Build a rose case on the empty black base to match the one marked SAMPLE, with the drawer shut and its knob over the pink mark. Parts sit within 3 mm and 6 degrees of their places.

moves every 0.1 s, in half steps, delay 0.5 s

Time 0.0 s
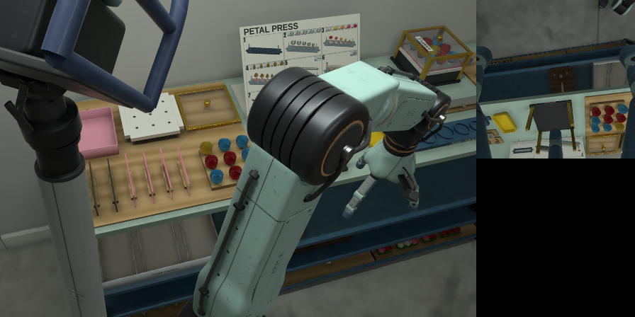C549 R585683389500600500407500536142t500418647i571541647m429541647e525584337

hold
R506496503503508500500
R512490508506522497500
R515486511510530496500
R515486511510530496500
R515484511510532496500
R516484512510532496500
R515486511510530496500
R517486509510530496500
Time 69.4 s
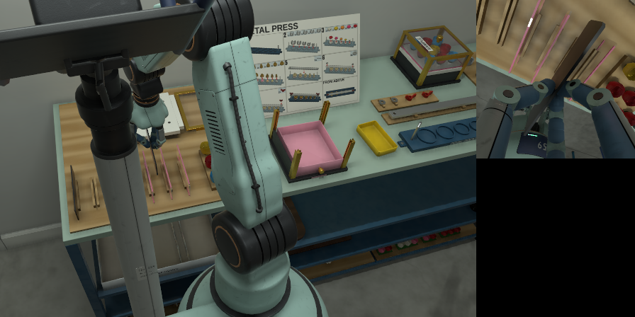C549 R462715448500600500595500530000t500491646i504504646m494504645e497592397

R594488528
R591488528501500499500
R592490527
R594494528501500499500
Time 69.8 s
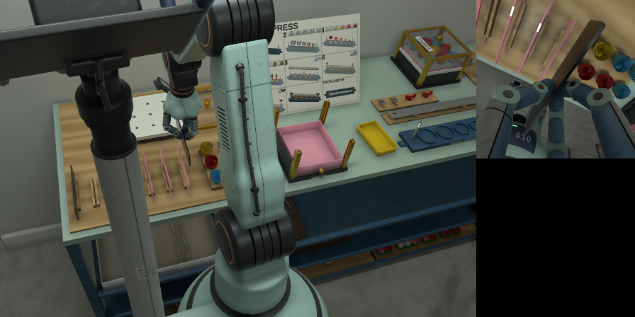C549 R482712455500600500595500530000t500491646i504504646m494504645e505589396

R594496528503500500500
R592498527
R592496527
R592496530501500499500
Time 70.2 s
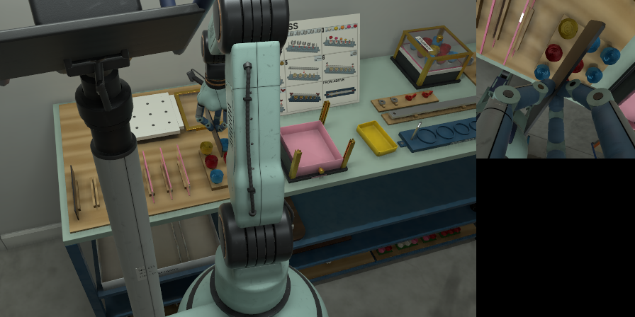C549 R502709461499600500595501530000t500491646i504504645m494504645e511589397

R591496528
R592496527503500497500
R591496525
R591496525503500500500
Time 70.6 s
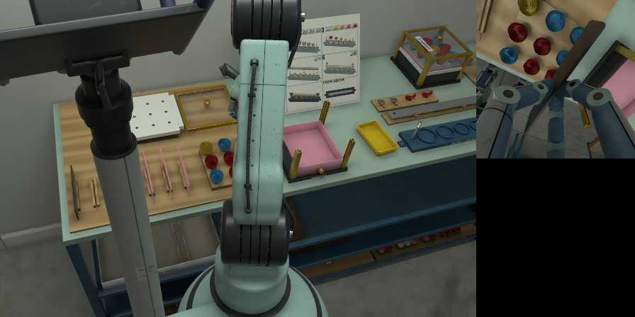C549 R523708468498600502595501530000t500491646i504504645m494504645e517590400

R595496527
R595498527
R592500527501500499500
R592502527
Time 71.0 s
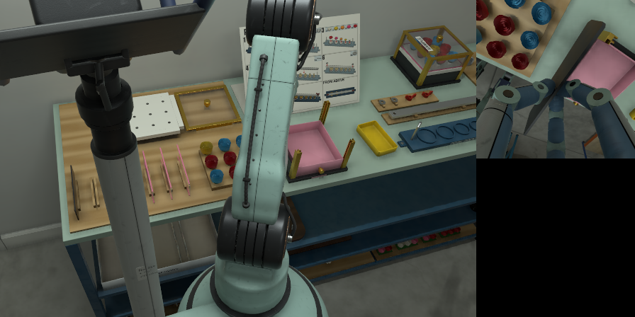C549 R543708474499600503595500530000t500491646i504504645m494504645e524592404

R592510527501500499500
R588518525
R581522524501500499500
R570522517
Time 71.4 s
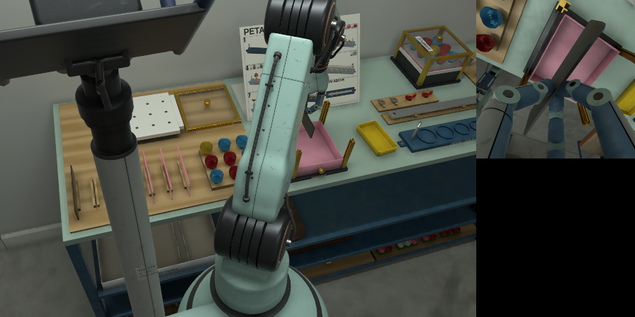C549 R563707480498600504595501530000t500491646i504504645m494504645e532597410

R550520511
R532514506
R517506504
hold
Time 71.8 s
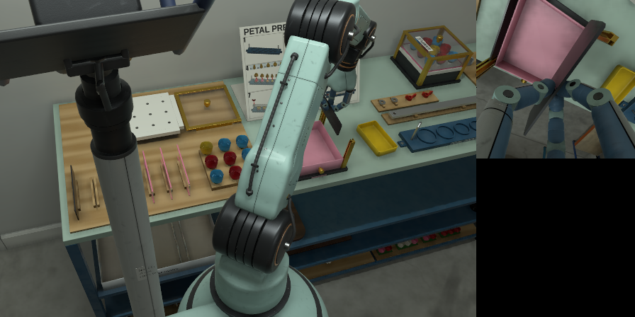C549 R583709486498600504595501530000t500491646i504504645m494504645e543605417

hold
hold
R501504501
R504506504500500503500
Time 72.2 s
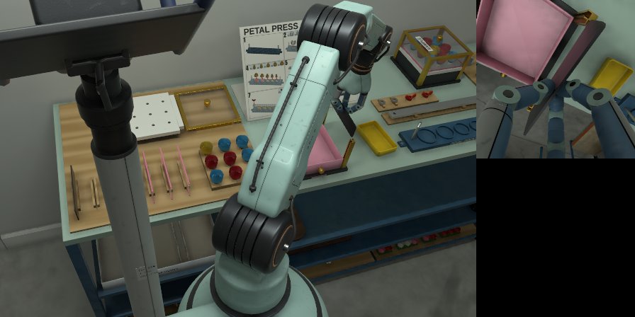C549 R593713488498600504595501530000t500491646i504504645m494504645e550611421

R504508504
R504508504500498503500
hold
R501502501499500501500
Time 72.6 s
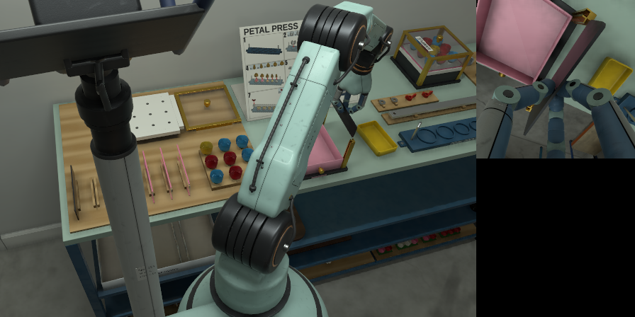C549 R593714489498600505595500530000t500491646i504504645m494504645e551612421

hold
hold
hold
R499502499
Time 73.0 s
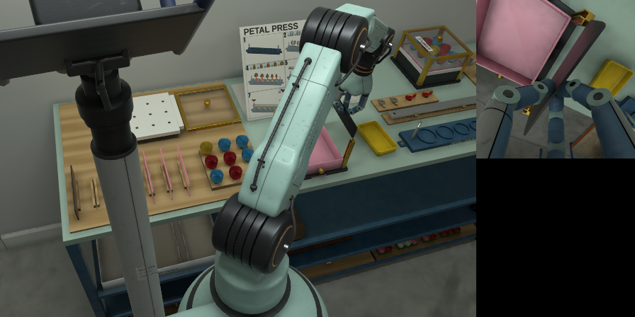C549 R594715490496600504595502531000t500491646i504504645m494504645e552614422

R499504499
R499506499
R499508499
R500508500
R501506501
R501504499
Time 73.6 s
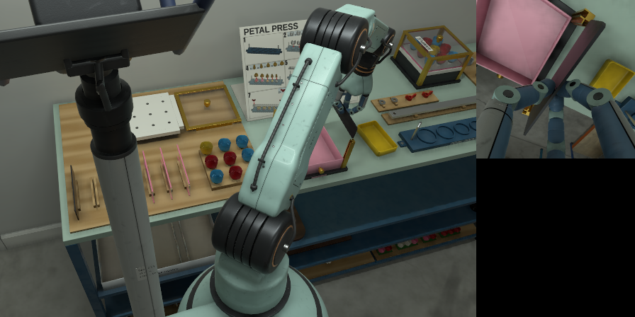C549 R594715489496600504595503531000t500491646i504504645m494504645e552614423

R502504496
R500504497
R500506500499500499500
R500508500496500498500
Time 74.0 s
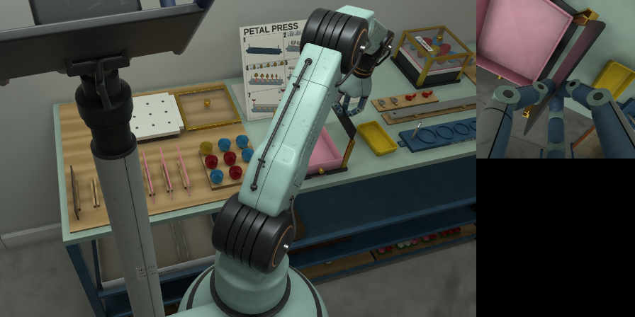C549 R594717489496600504595503531000t500491646i504504645m494504645e552615423

R500510500
R500510500497500500500
R500510500497500500500
R500510500
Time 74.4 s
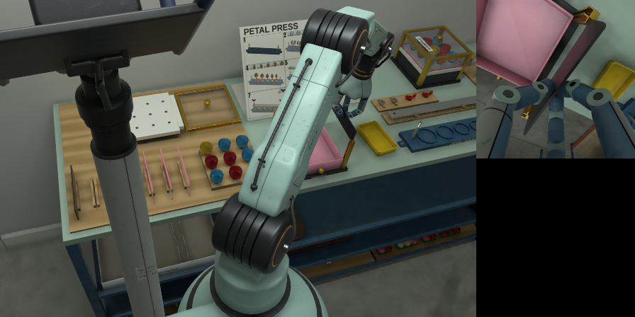C549 R594718489496600504595503531000t500491646i504504645m494504645e553615423

R500508500499500499500
R499508501496500498500
R500510503
R501510501
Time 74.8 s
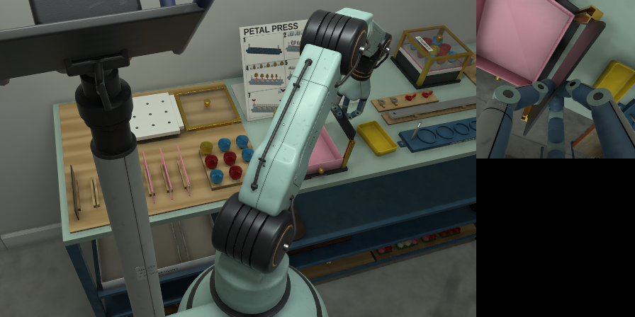C549 R594720489497600501595503531000t500491646i504504645m494504645e553617425

R500510500
R500510500
R500510500
R500510500
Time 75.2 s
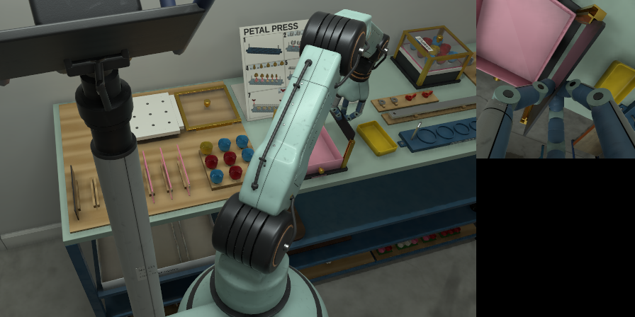C549 R594721489497600499595503531000t500491646i504504645m494504645e553618426

R500512500
R500512500
R500512500
R500512500
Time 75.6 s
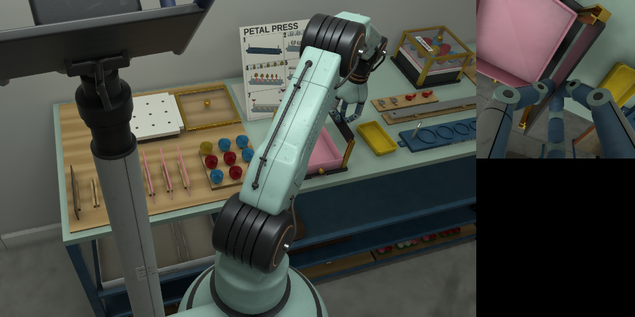C549 R594724489497600499595503531000t500491646i504504645m494504645e553619427

R500512500
R500512500
R500510500
R500510500
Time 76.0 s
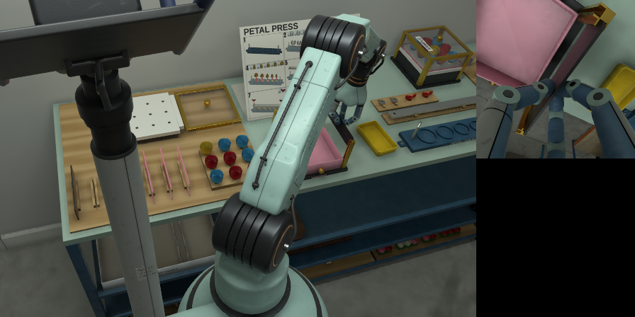C549 R594727489497600499595503531000t500491646i504504645m494504645e554621427

R500512500
R499512499
R499512499
R500512500
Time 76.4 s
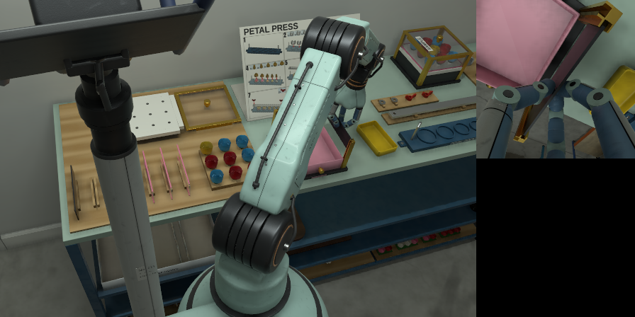C549 R594729489497600499595503531000t500491646i504504645m494504645e554622428

R500512500
R500510500
R499510501
R499512501
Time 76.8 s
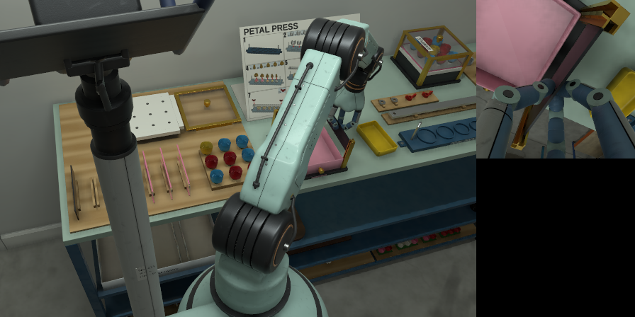C549 R594731489497600499595503531000t500491646i504504645m494504645e554623429

R500512500
R501510499
R501510499
R500512500
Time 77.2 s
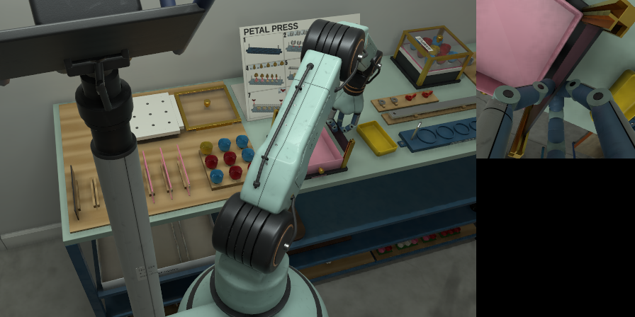C549 R594734489497600499595503531000t500491646i504504645m494504645e555624430

R501512501
R501512501
R500510500
R500510500
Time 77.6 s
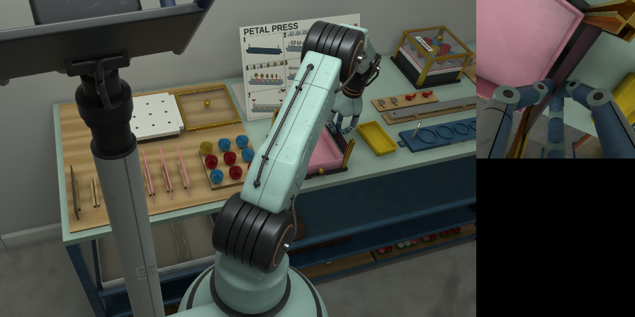C549 R594736489497600499595503531000t500491646i504504645m494504645e555625430

R501512499
R501512499
R500508500
R500504500
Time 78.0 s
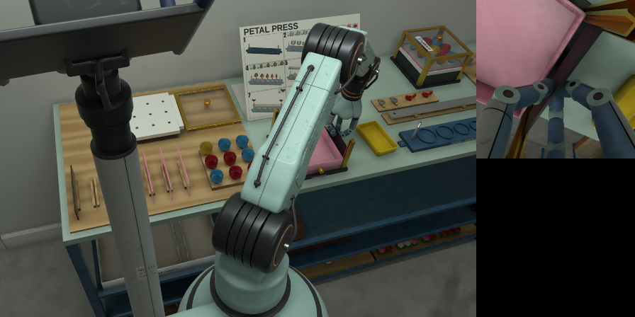C549 R594739490497600499595503531000t500491646i504504645m494504645e556627431

hold
hold
Rt500513493i486491490m515491490
Rt500502499i497498499m503498499
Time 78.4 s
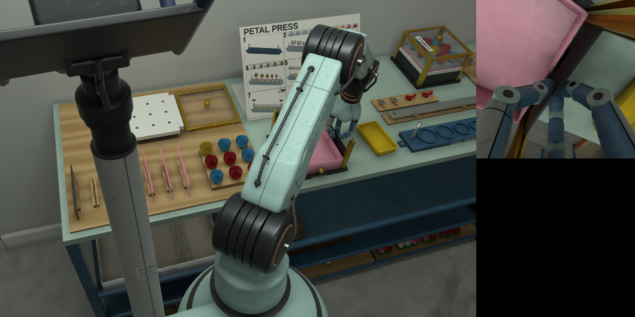C549 R594741489497600499595503531000t500491646i504504645m494504645e556628431

Rt500498500i501501500m499501500
hold
Rm500500499
hold
Rt500494500i506502500m496502500
R500500500t500493500i507502500m495502500
R500498500t500490501i509503501m493503501
R499496501t500490502
R499494501t500490503m496502501
R497486500t500491502i502501500
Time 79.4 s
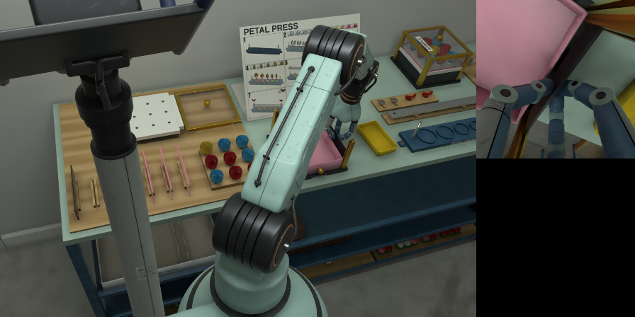C549 R594742489497600499595503531004t500489646i506506646m492506646e556628431

R499474501t500498501i502501500m497501500
R500458500t500503500
R501446501i502501500
R501438501500500497500t500502499
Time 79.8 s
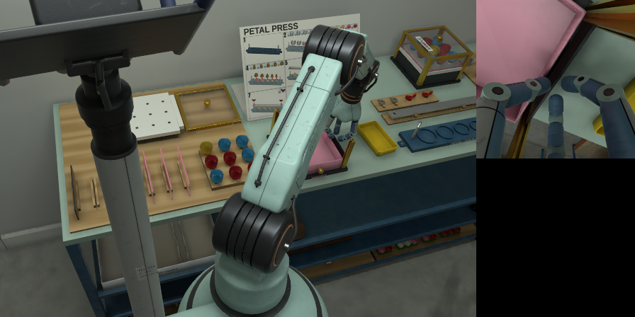C549 R594741489497600499595503531017t500484645i515508647m486509646e556628431

R501436501
R499442499500502497500
R499452499m499501500
R499464499501500499500
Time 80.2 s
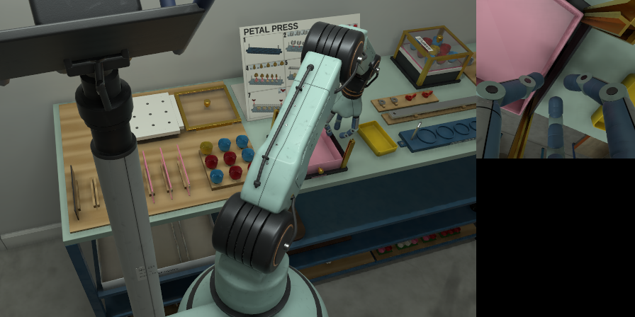C549 R594736490498600499595503531026t500477647i517510647m483510647e555625430

R500478500
hold
hold
R500500500
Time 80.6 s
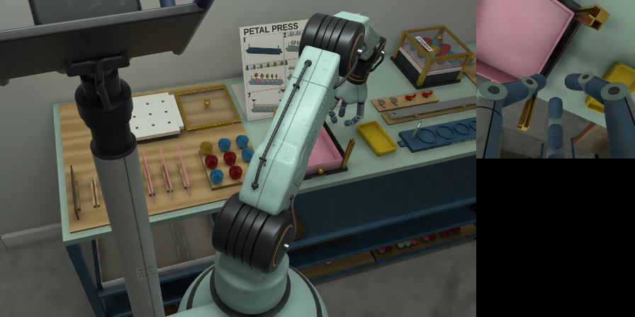C549 R594723490499600500595501530026t500479646i518510647m482510647e552618426

hold
R496500498
R483500496
R465498491
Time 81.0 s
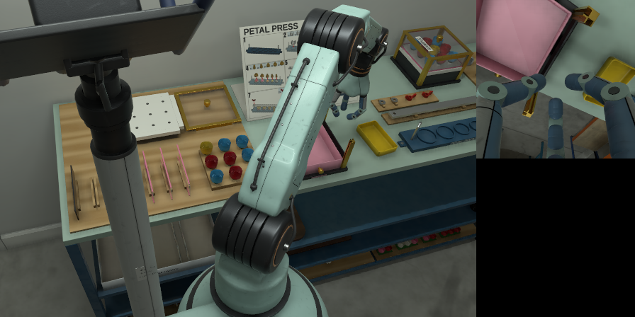C549 R594717490500600500595500530026t500479646i518510647m481511647e551615424

R444496486
R427496480
R416496476
R406496474
R401494474
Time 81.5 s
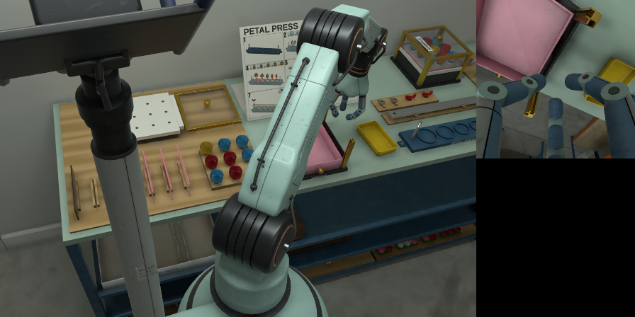C549 R592717489500600500595500530026t500479646i518510647m481511647e550614424

R401494474
R402498476
R405500476
R406500474
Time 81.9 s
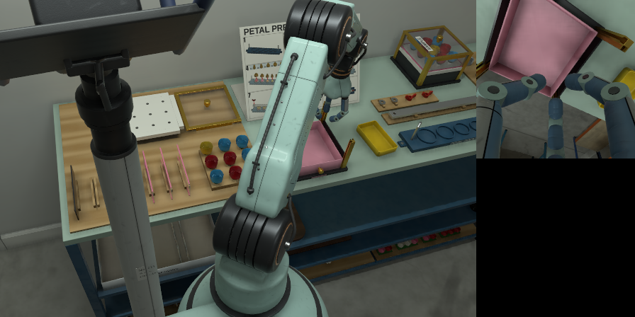C549 R577717485500600501595499530026t500479646i518510647m481511647e542607420

R406498474
R406498474
R408498473
R405500473
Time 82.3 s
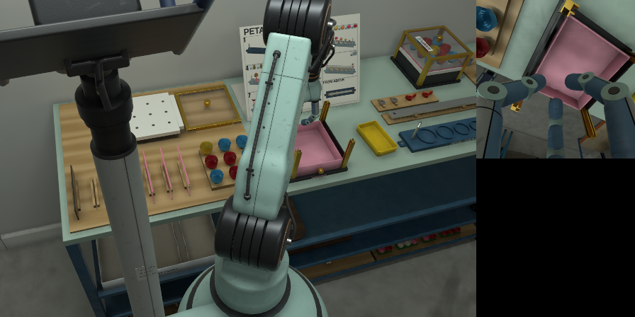C549 R556716479501600501595499530026t500479646i518510647m481511647e531600414

R404504472499500501500
R406506472
R406508472
R404506472
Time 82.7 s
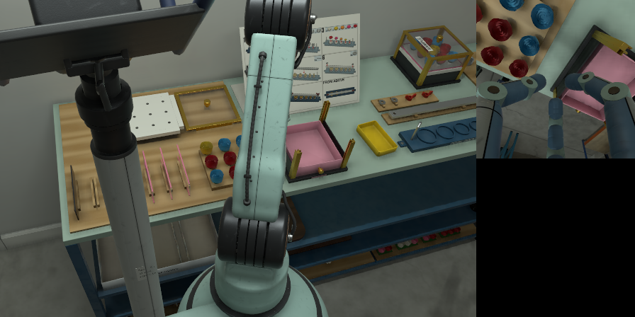C549 R535715473501600501595499530026t500479646i518510647m481511647e522595409

R402504470
R405506470
R405508470
R404508472
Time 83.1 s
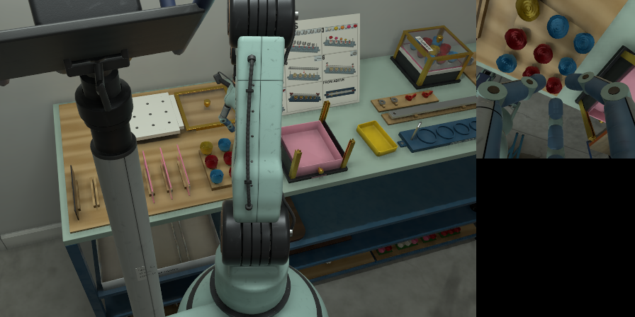C549 R515716467501600500595499530026t500479646i518510647m481511647e515592404

R402508473
R405508473
R406510472
R406512472
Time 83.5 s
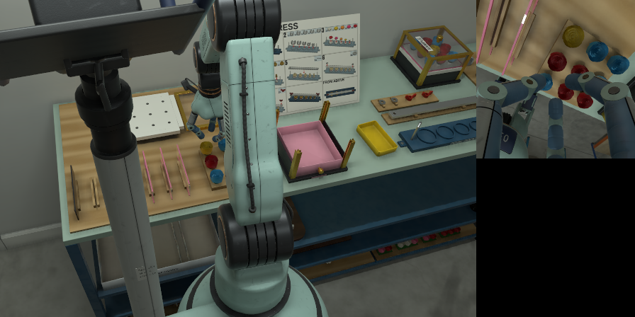C549 R494717460501600500595499530026t500479646i518510647m481511647e508592402

R406514472
R405514470
R408516470
R408520470
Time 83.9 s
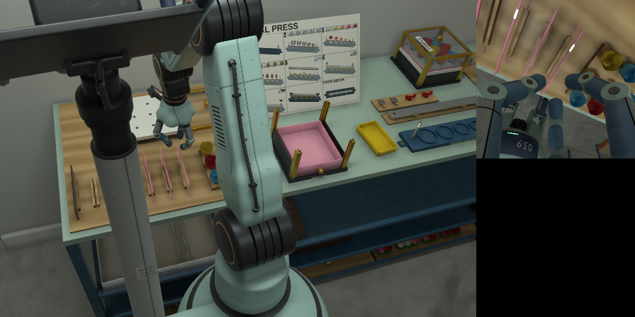C549 R473719453501600500595499530026t500479646i518510647m481511647e500593401

R408520473
R408520473
R409524472
R414532471
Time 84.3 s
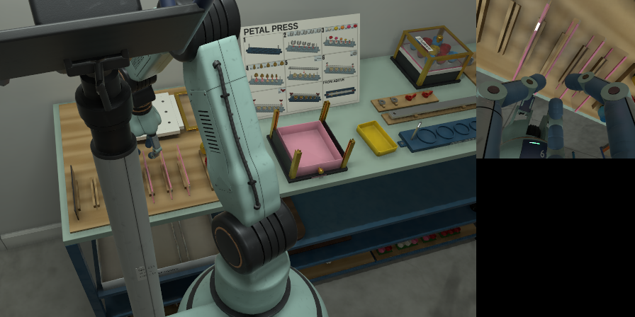C549 R453722447501600500595499530026t500479646i518510647m481511647e491596401

R422536474
R432538478
R441538483
R457528488
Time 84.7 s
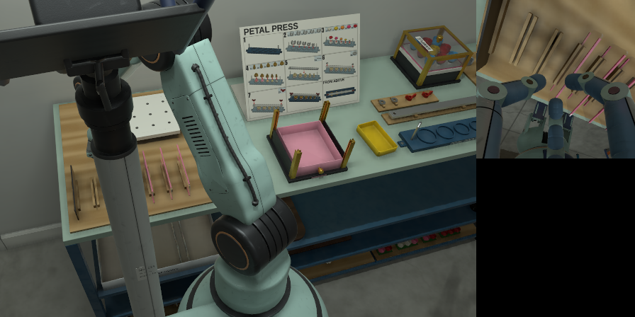C549 R430727439501600500595499530026t500479646i518510647m481511647e476603402

R472518493
R489508497
hold
hold
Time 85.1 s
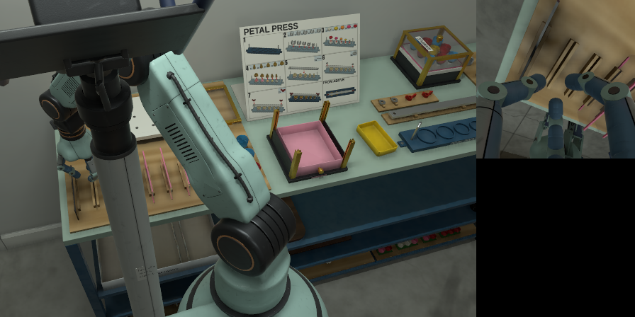C549 R414735434501600500595499530026t500479646i518510647m481511647e465612402

R500500500
R500504500m501499500
R497512500
R496520498t500501500i497498499m502498499
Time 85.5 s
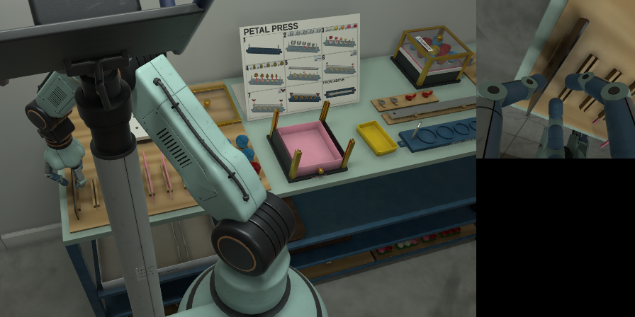C549 R409738432500600500595500530026t500479646i518510647m481511647e463614402

R496524498i499500500m501500500
R497524497i498499499m502499499
R497524497i501500500m500500501
R497522497
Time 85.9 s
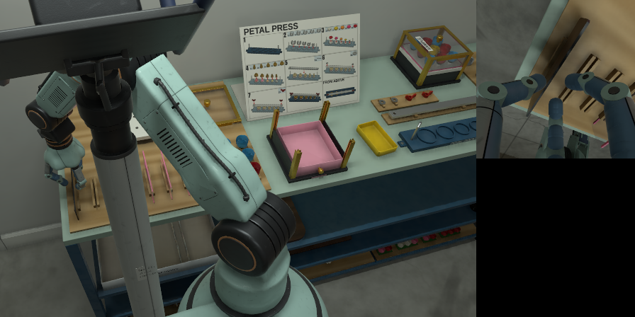C549 R409738432500600500595500530026t500479646i518510647m482511647e462614402

hold
hold
Rt500503500i497499500m504498499
Rt500504500i496498500m505497499
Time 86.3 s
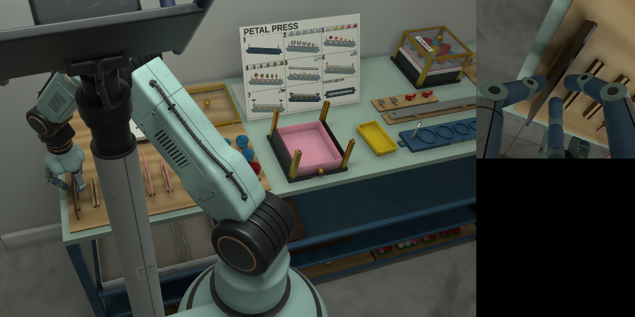C549 R408743432500600500595500530024t500480646i517510646m483510646e460617403

Rt500504500
Rt500504500i496498500m504498500
Rt500504500i496498500m504498500
Rt500504500i496498500m504498500
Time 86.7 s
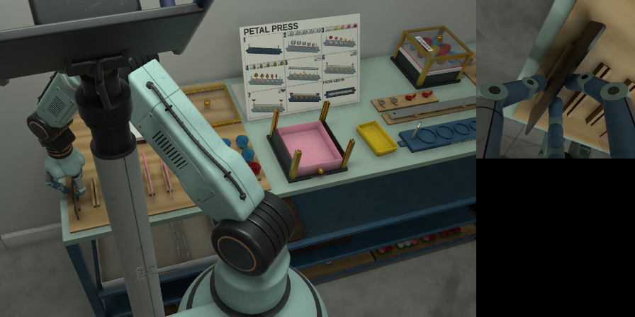C549 R407746431500600500595500530024t500480646i517510646m483510647e459619404

Rt500504500i496498500m504498500
Rt500504500i496498500m504498500
Rt500499500i496497500m504497500
Rt500499500i496497500m505497500
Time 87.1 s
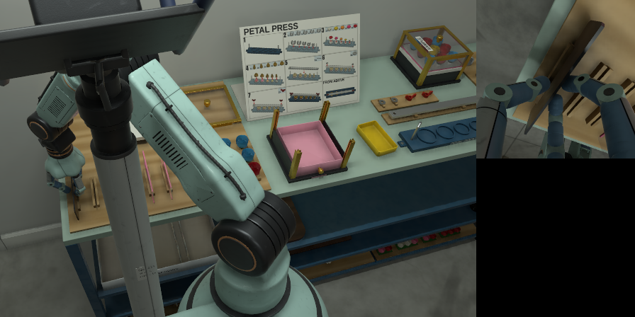C549 R407746431500600500595500530014t500484646i513508646m488507646e459619404

Ri495497500
Rt500508497i492495495m508494495
Rt500516492i483490486m517489486
Rt500522487i475485478m525485478
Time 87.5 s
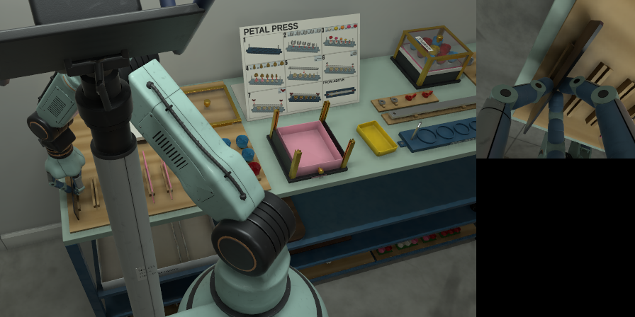C549 R407746431500600500595500530006t500489647i509506647m491506647e459619404

hold
hold
hold
Rt500520488
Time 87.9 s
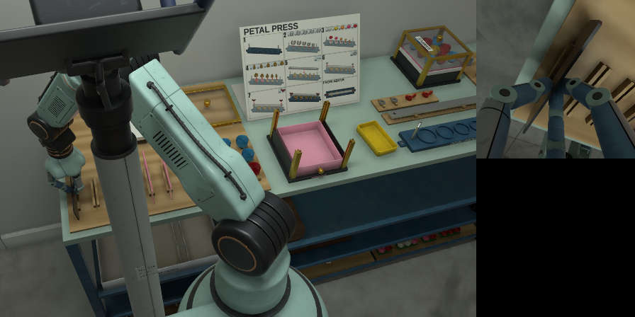C549 R408746431500600500595500530001t500489647i506504647m494504647e459619404

hold
hold
R500490500
R500478500
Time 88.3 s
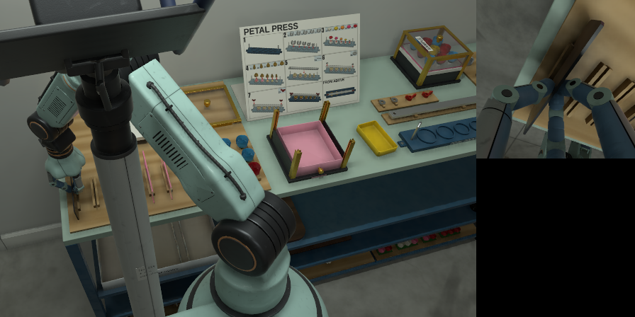C549 R408746431500600500595500530000t500490646i506504646m495504646e459619404

R501472499
R503472500
R506470500
R511466503
R520452507
R531438510500498500500
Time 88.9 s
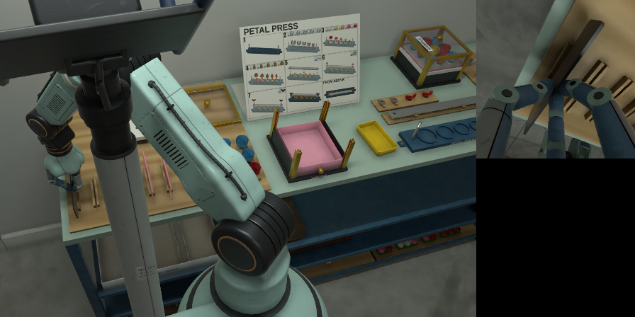C549 R408742431500600500595500530000t500491646i506504646m495504646e461616403

R547438516499490499500
R564444523499482499500
R575456529500474500500
R583464532500470500500
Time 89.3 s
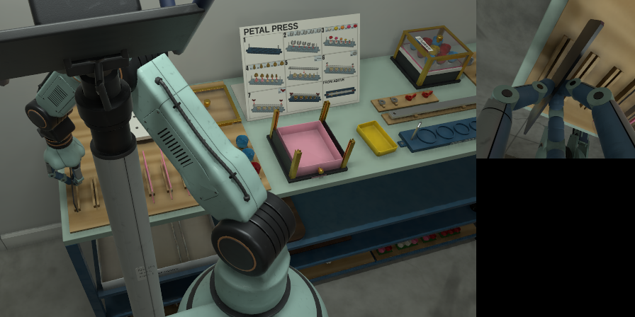C549 R409736432500600500595500530000t500491646i506504646m495504646e463613402

R589468535499472499500
R592472538500472497500
R590478540501474499500
R589482538500474500500
